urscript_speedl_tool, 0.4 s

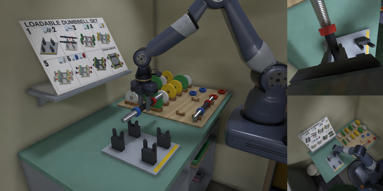R -8 376 805, 0 100 0, 83 0 -56, 25. Base. Camera 517, -1 37 93, 100 3 0

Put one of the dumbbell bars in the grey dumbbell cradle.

speedl(in_tool([-0.177, -0.049, 0.004, 0.00, 0.00, 0.00]), a=5)
rq_move(254)
set_base([0.000, 0.000, 0.000])
